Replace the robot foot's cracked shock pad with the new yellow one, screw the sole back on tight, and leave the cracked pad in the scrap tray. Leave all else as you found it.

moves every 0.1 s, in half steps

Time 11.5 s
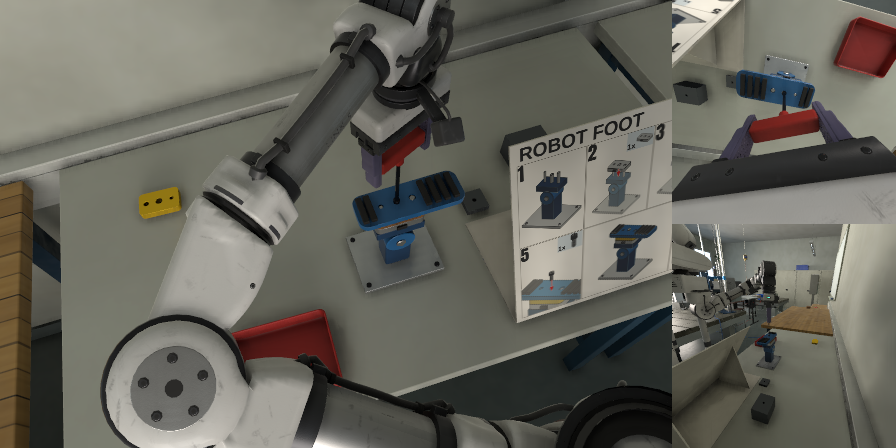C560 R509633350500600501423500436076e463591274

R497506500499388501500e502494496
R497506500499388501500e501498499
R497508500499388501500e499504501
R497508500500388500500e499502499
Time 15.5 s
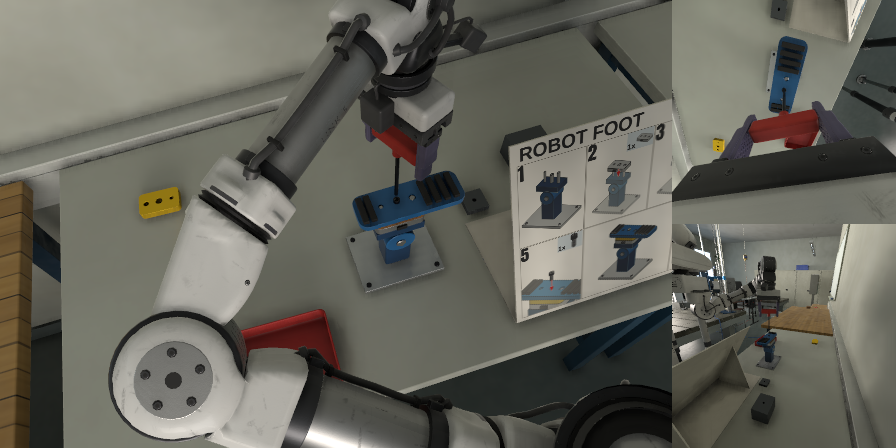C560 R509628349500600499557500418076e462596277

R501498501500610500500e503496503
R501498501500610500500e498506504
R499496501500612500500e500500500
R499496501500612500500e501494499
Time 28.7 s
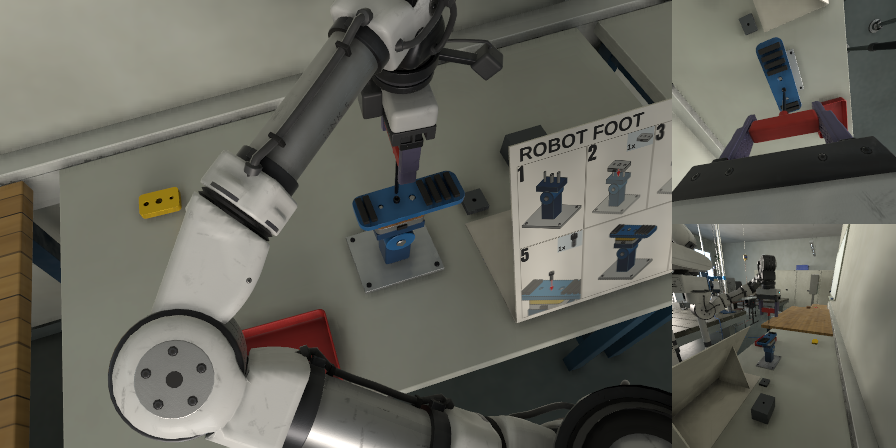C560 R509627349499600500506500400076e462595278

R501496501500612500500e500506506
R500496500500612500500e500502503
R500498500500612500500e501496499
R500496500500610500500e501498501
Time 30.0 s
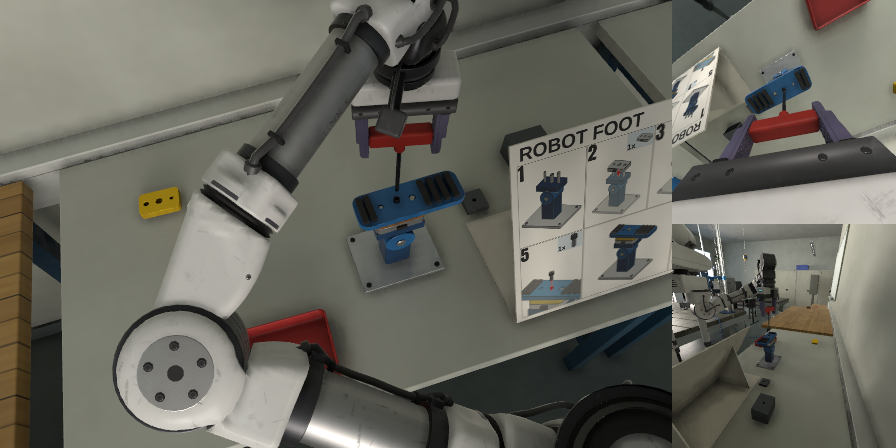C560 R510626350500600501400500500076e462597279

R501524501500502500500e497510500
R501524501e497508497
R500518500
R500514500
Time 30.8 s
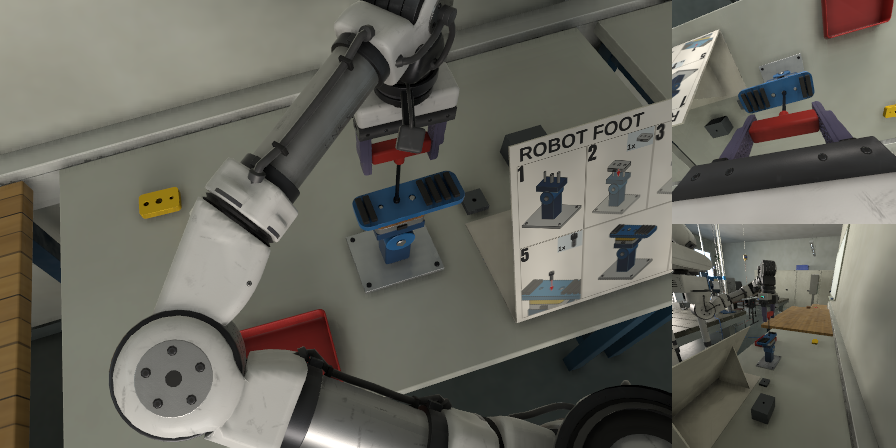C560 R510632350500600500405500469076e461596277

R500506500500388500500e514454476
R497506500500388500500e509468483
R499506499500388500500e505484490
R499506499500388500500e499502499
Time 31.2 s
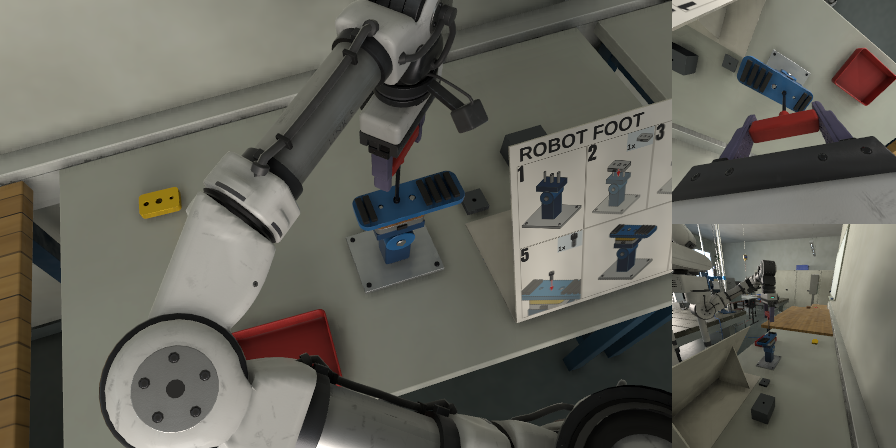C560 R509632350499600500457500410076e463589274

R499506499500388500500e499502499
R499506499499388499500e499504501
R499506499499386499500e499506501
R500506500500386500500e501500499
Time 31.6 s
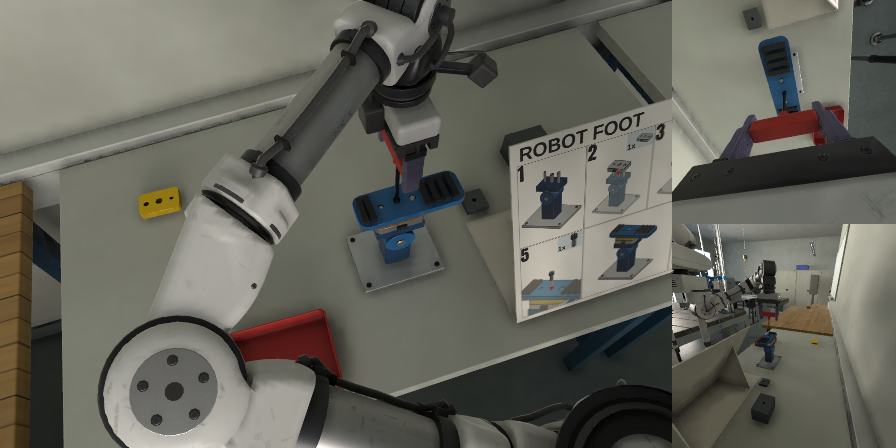C560 R509632349500600500527500404076e463590273

R500506500500388500500e499504501
R500506500500388500500e499502501
R499506499499388499500e499504501
R501506499500388500500e502494496
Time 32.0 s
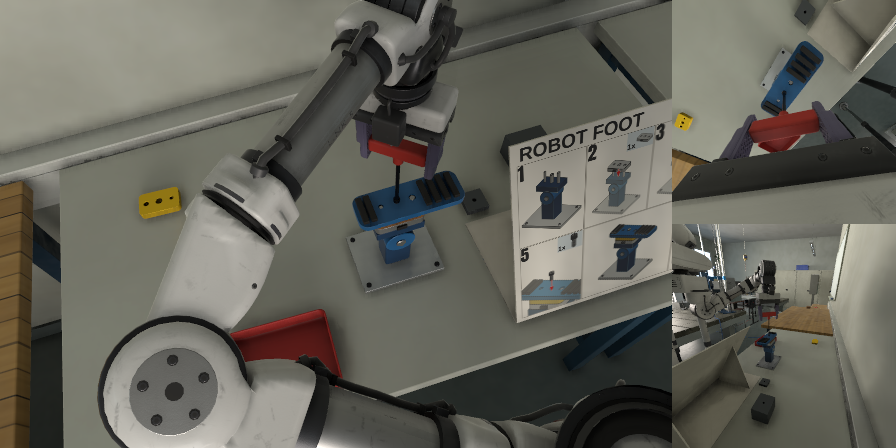C560 R510632349500600500593500464076e463589273

R501506499500386500500e501496499
R501506499500386500500e497510503
R500506500499388499500
R500506500499388499500e500500500
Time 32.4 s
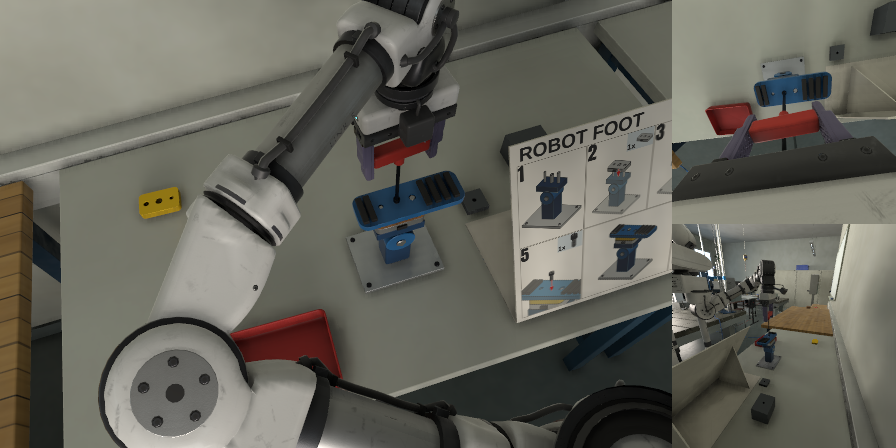C560 R510632349500600500590500544076e464589273

R500506500499388499500e500498500
R500506500500388500500e499504501
R500506500500386500500e495514507
R501506501500386500500e497508506
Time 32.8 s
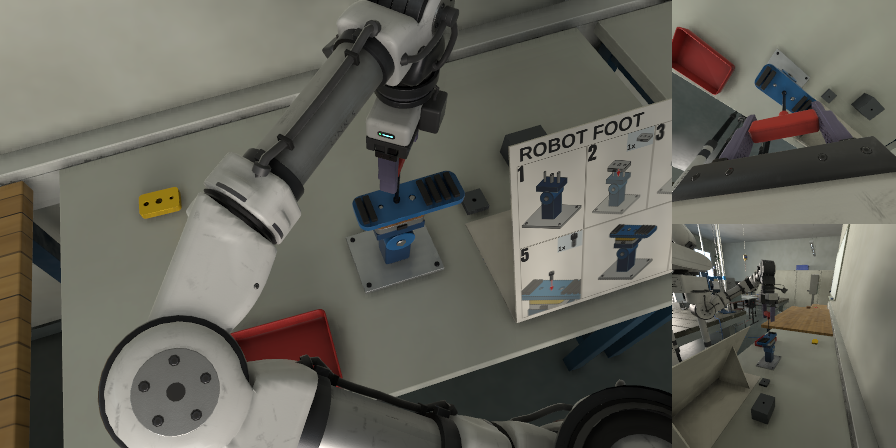C560 R511632349500600500529500596076e463589274

R501506501499388499500e500504506
R500506500500388500500
R500504500500396500500
R500494500500432500500
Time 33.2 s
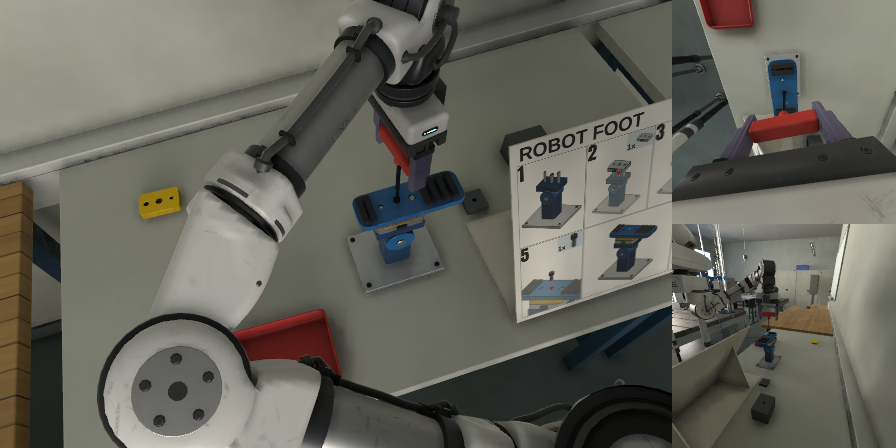C560 R510632350500600501452500588076e465586272

R500484500500480500500
R500482500500540500500
R500488500500588500500
R500496500500608500500e483546523
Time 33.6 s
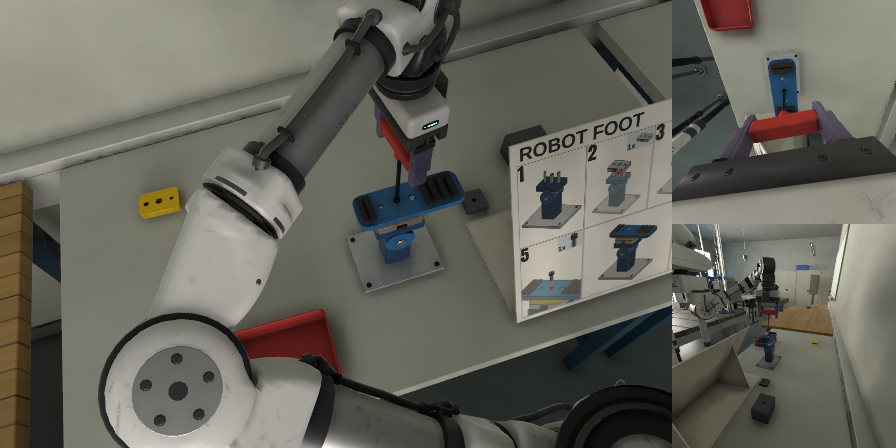C560 R511629350500600501471499596076e464589274

R499498499499610501500e489530515
R500498497499610501500e492528515
R499498499500612500500e492530515
R499498501500612500500e497516508
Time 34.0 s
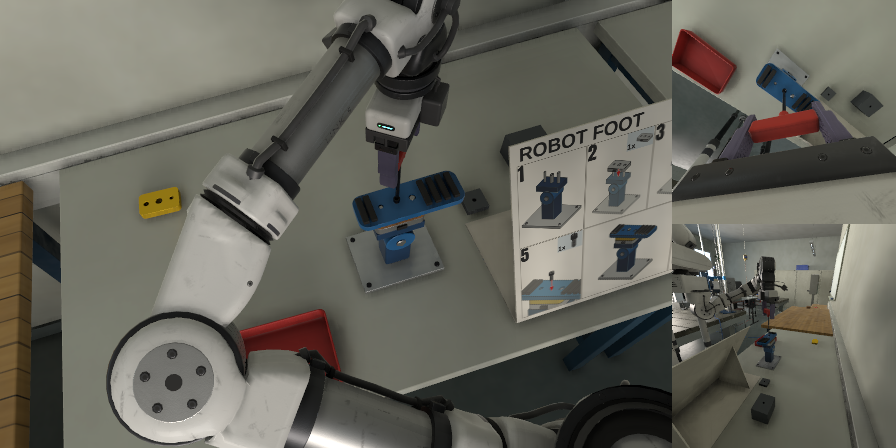C560 R510629349500600500550500587076e462596277

R500496500500610500500e501498501
R501496499499610501500e500502503
R499496499500610500500e500500500
R499498501500612500500e499504501
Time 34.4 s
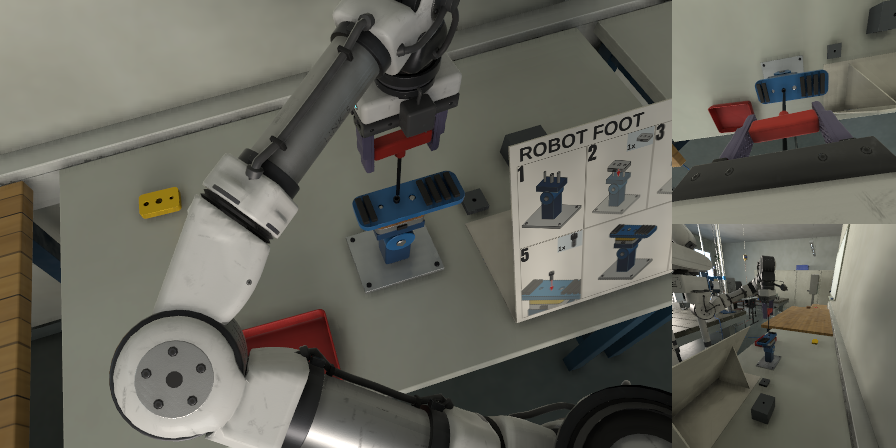C560 R510628349500600500594500533076e462596278

R497498500500612500500e501494499
R500498500500612500500e500500500
R499498501500610500500e501496499
R500498503500610500500e503494500
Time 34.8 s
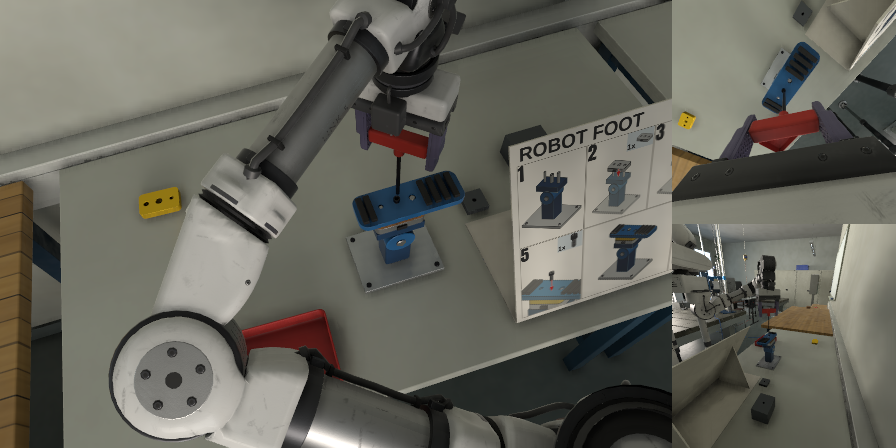C560 R510628349500600499583500445076e462596278

R500496500500612500500e501498501
R500496500500612500500e501494499
R499498501501612501500e500506506
R501498501501610501500e501500501
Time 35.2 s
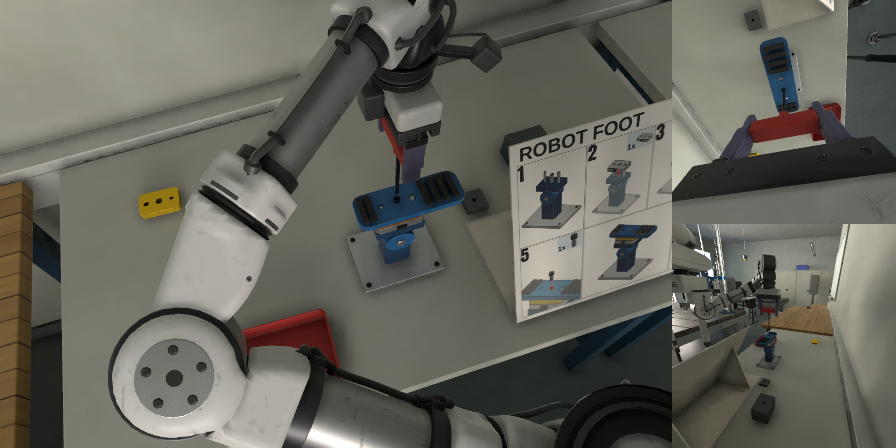C560 R509627349499600500517500401076e462596278

R501498501500612500500e500502503
R500496500500612500500e501496501
R501496501500612500500e501494499
R501496501500610500500e501498501
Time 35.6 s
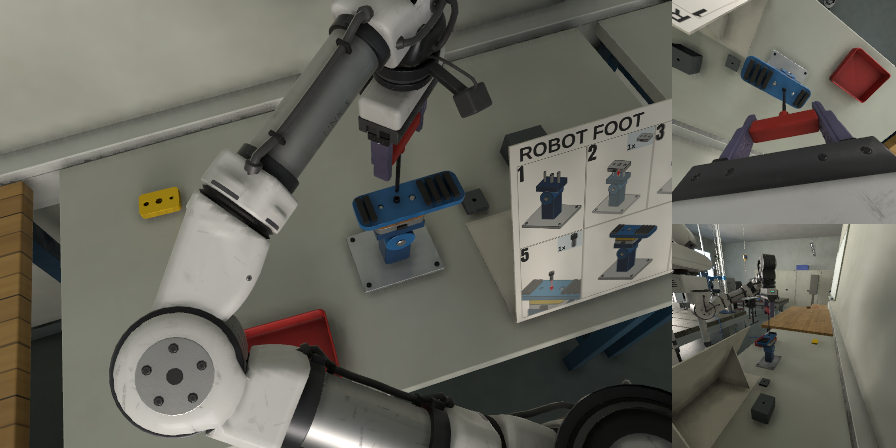C560 R509626350499600500439500421076e462595278

R501496499500610500500e501496499
R501496499500612500500e500500500
R501496499500604500500e500506506
R500498500500566500500
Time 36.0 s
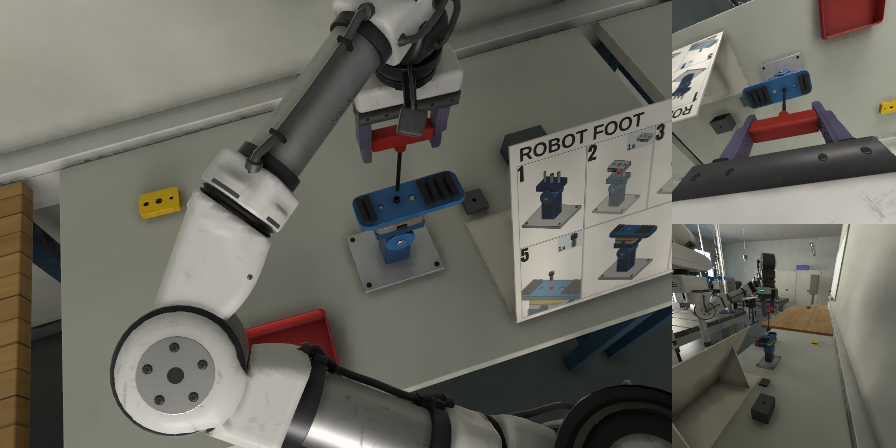C560 R510626350500600501401500488076e462596279

hold
R500500500500504500500
hold
R501502501
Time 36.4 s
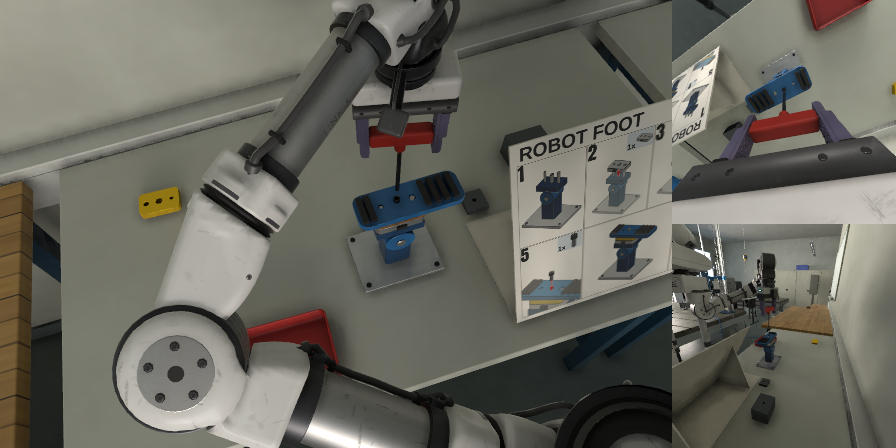C560 R510626350500600501400500499076e462597279

R501514501500504500500
R500526500500506500500
R500526500
R500518500e497506497
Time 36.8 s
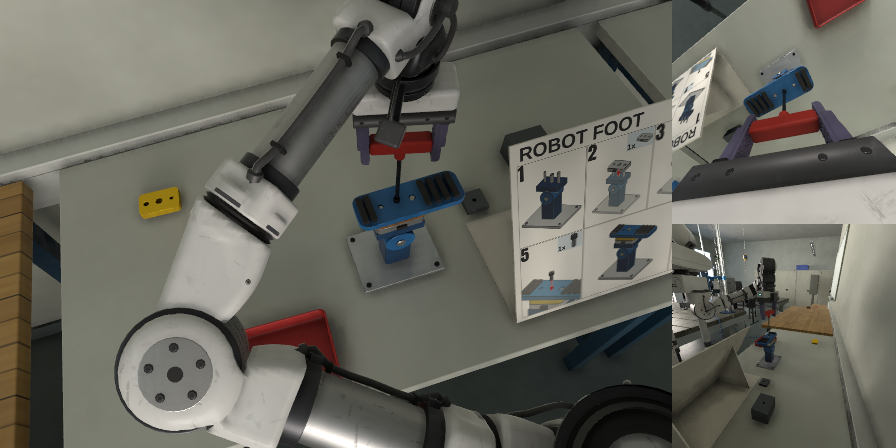C560 R510630350500600501400500502076e461599279

R500514500e499500496
R500512500500492500500
R500508500500454500500
R499504501500414500500e506468483
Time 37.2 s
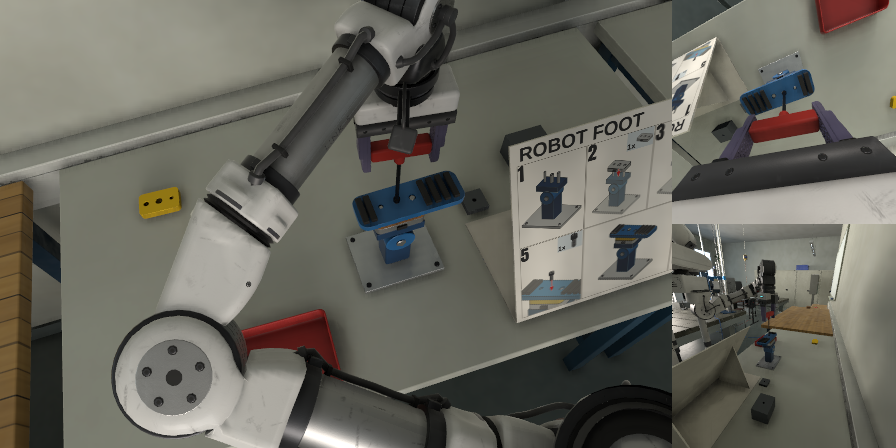C560 R510632350499600501402500479076e461598278

R499506501500392500500e511454476
R497506500500388500500e514450474
R497506500500388500500e509470483
R497506500500388500500e503488492
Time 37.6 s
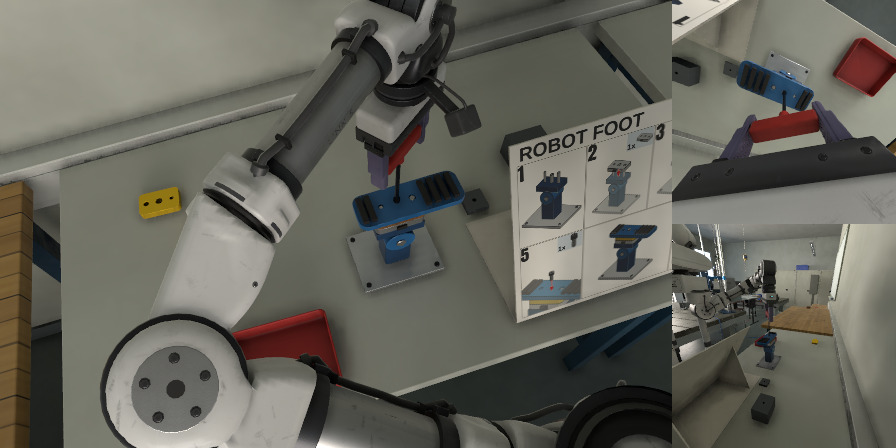C560 R509632350500600500447500415076e463590274

R499506499500386500500e500502500
R499506499500386500500e499502499
R499506499500388500500e500502500
R499506499499388499500
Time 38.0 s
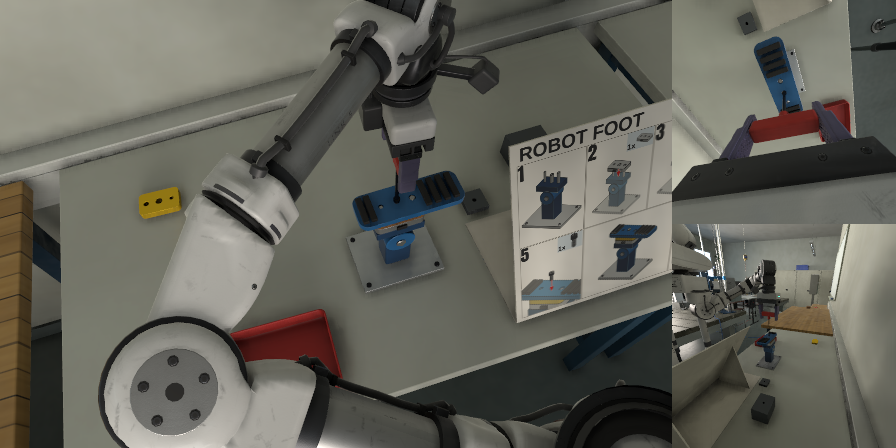C560 R509632349500600500526501403076e463590273

R500506500499386499500e501496499
R500506500497386500500e498504504
R501506499499388501500e500500500
R500506497500388500500e497504497
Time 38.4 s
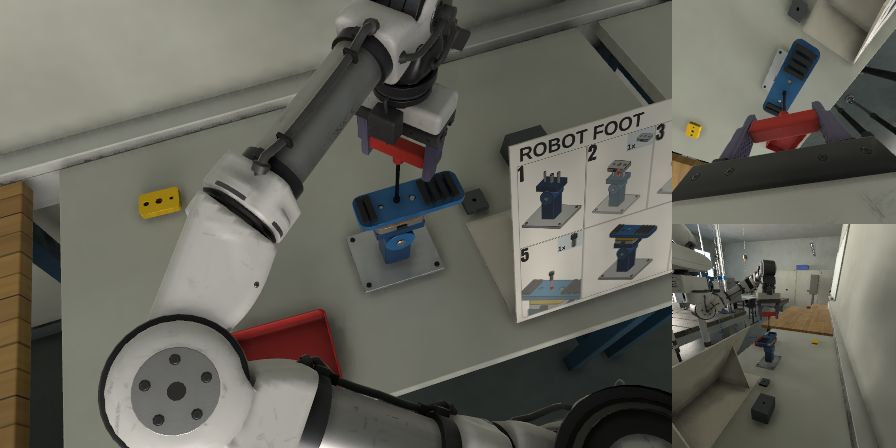C560 R510632349500600500583500445076e464588273

R500506497500386500500e499502499
R500506500499386499500e499504501
R500506500499388499500e495512507
R501506499499388499500
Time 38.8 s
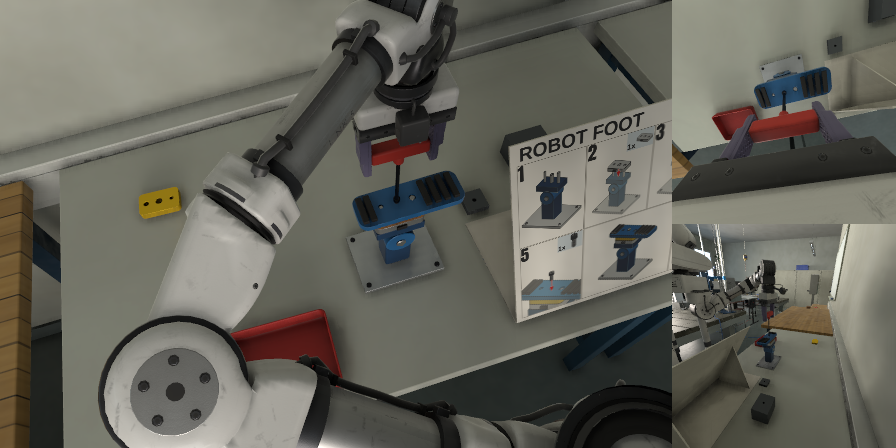C560 R510632349500600500597500523076e463589273

R501506499500386500500e500500500
R503506500500386500500e497512506
R501506501499388499500e498508504
R501506501499388499500e498508507
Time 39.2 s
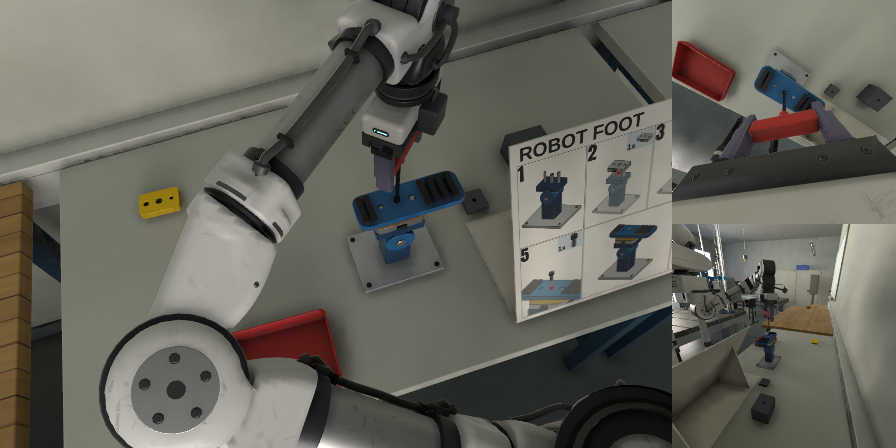C560 R511632349500600500540500592076e464589274

R501506501500388500500
R501506501500388500500e499500499
R500506500501386499500
R500504500501394499500
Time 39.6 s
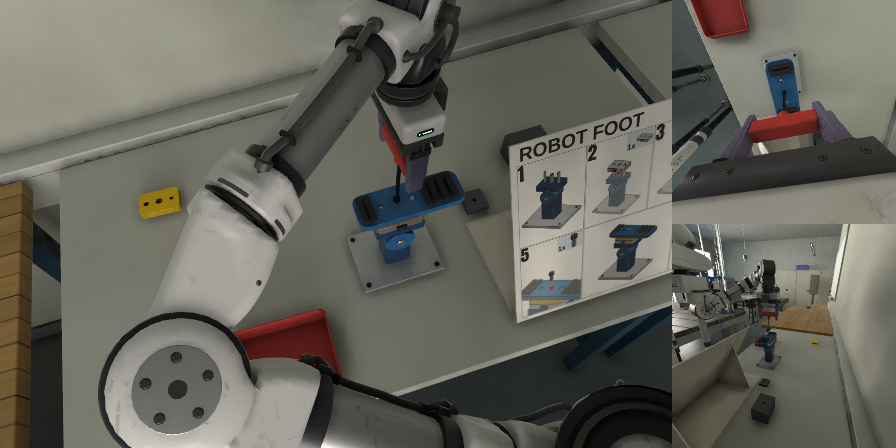C560 R511632350500600501460499592076e464587273

R500494500499432499500
R500484500500482500500
R500482500500540500500
R499490499500586500500
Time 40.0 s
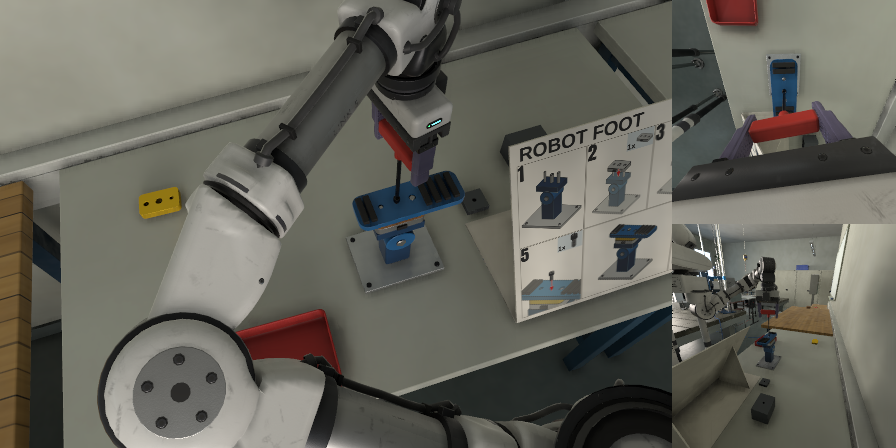C560 R511629350500600501462499593076e465585272

R500496500500608500500e482550525
R500498500500610500500e489534518
R500498497499610501500
R499496499499610501500e492530515
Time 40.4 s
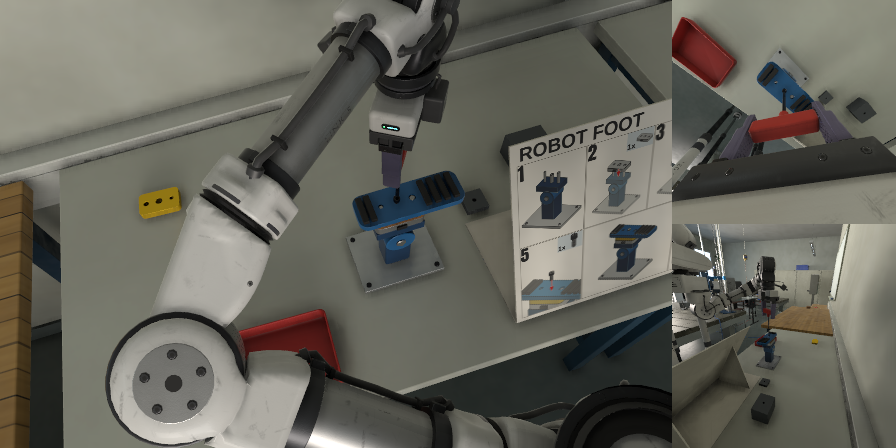C560 R511629349501600500541500591076e462594277

R499498501500612500500e498510507
R499498499500612500500e500494494
R499496499500610500500e500498500
R500496500500610500500e501496499
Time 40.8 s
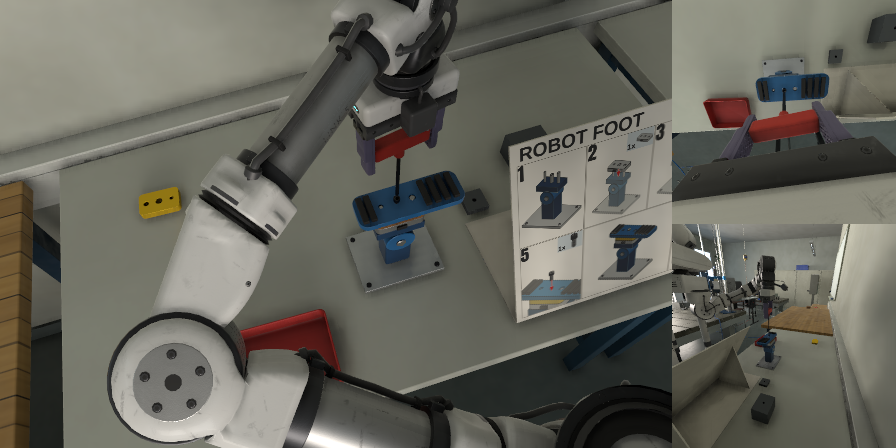C560 R510628349501600500595500532076e462596277

R499498501500612500500e500506506
R499498501500612500500e501500501
R500496500500612500500e500502503
R500496500501610501500e500496497
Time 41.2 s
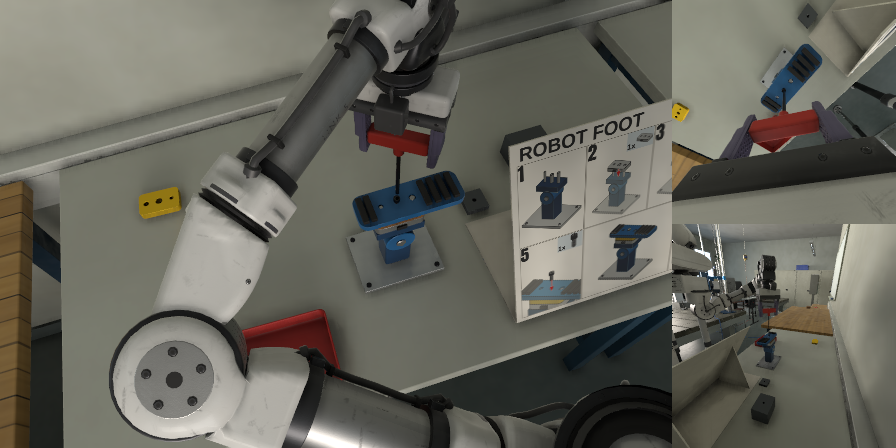C560 R510627349500600499588500453076e462596278

R499498501501610501500e501494499
R499498501500612500500e501498501
R501498501500612500500e503494500
R501498501500612500500e501498501
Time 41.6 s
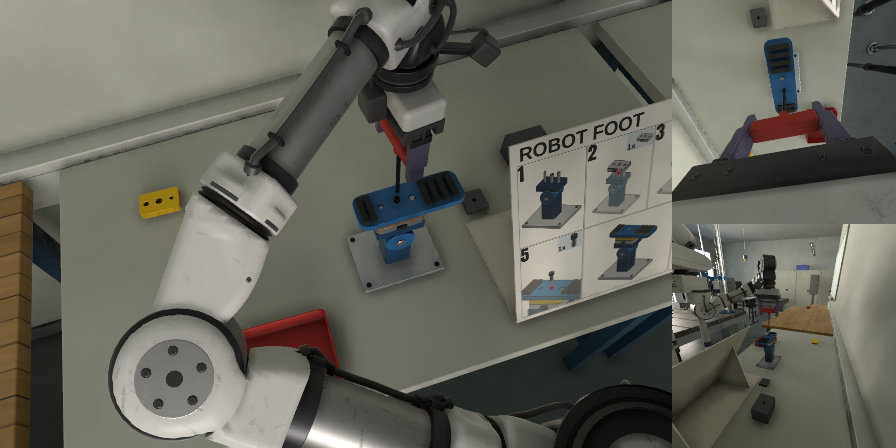C560 R509627349499600500526500403076e462595278

R500496500500610500500e501498501
R500496503500610500500e500506506
R500496503500612500500e500502503
R501498501500612500500e500498500
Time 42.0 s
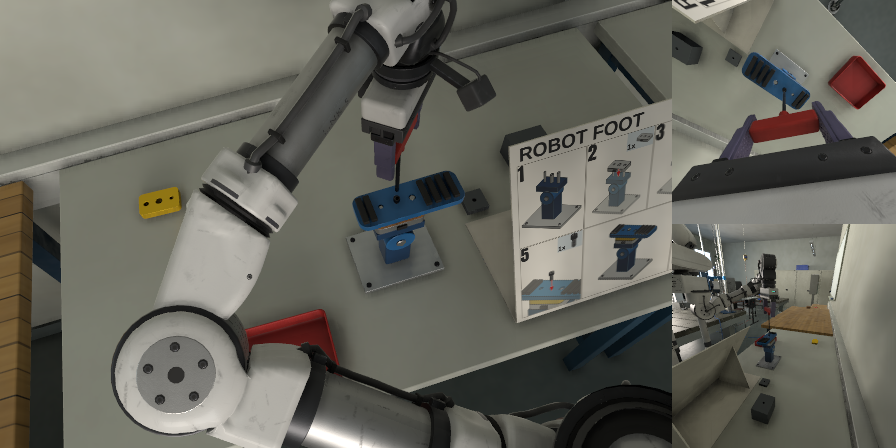C560 R509626350500600500447500415076e462596278

R501496499500612500500e500500500
R501498499500612500500e501494499
R501498501500612500500e501498501
R500496500500604500500e498508507
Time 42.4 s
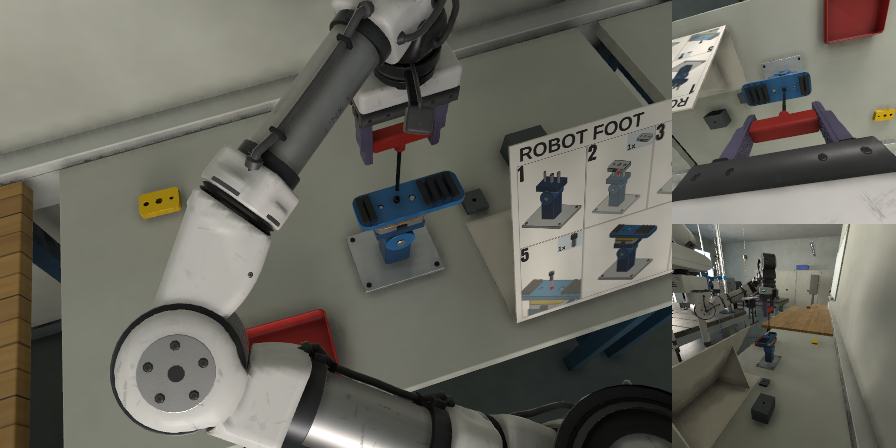C560 R510626350500600500402500480076e462595279

R500498500500566500500
hold
hold
R501500499500500500500
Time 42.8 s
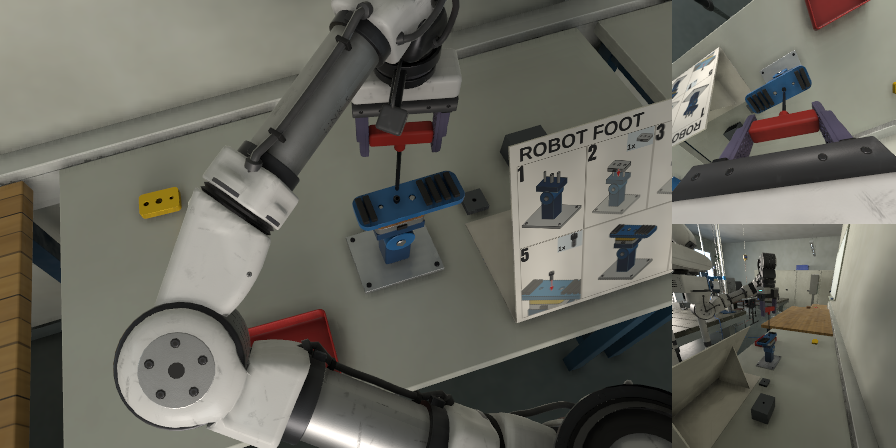C560 R510626350500600500400500500076e462597280

hold
R500512500
R500524500
R499524499e496510496
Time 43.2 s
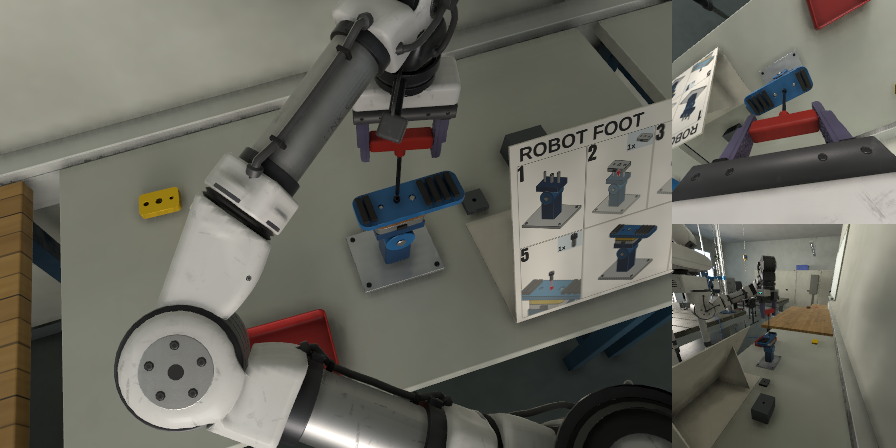C560 R510629350500600500400500500076e461598280

R500518500e497504494
R500514500
R500514500500494500500
R500510500500456500500e502486490
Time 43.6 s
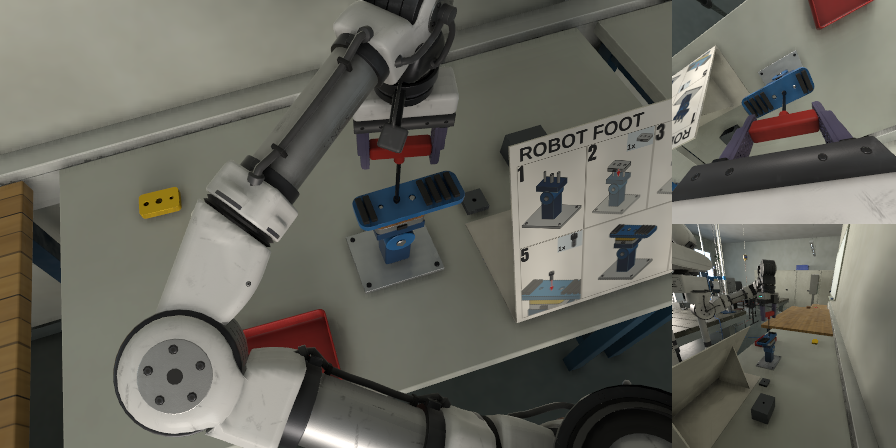C560 R510632350500600500400500498076e461599279

R500504500500414500500e506464480
R500504500500392500500
R500506500500388500500e514452476
R499506499500386500500e512468486
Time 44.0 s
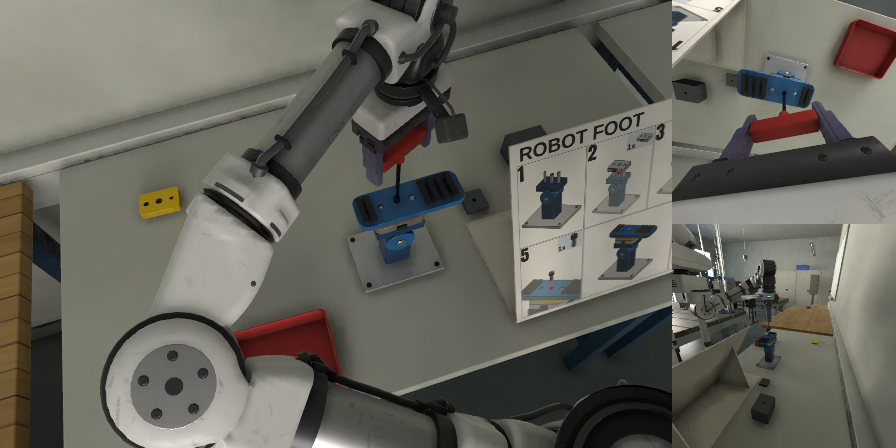C560 R510632350499600501425500434076e463591275

R499504499500386500500
R499504499499388499500e500502500
R499506499499388499500e499504501
R499504499499388499500e499504501
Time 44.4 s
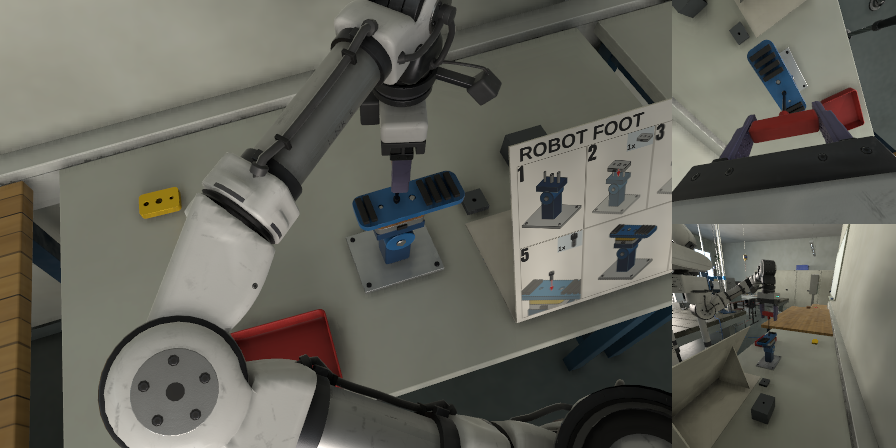C560 R509632350500600500497500400076e463589273

R500504500499386499500e499504501
R500506500499386501500e500500500
R501506499499388501500e499504501
R500506497500388500500e499502499
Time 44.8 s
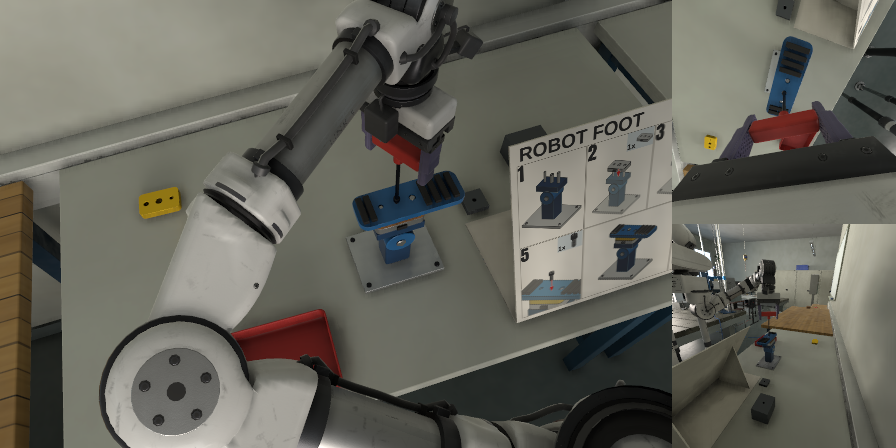C560 R510632349499600500578501437076e464589273

R499506499499388499500e497504500
R500506500499388499500e497506503
R501506499497386500500e500498500
R501506499500386500500e499502499
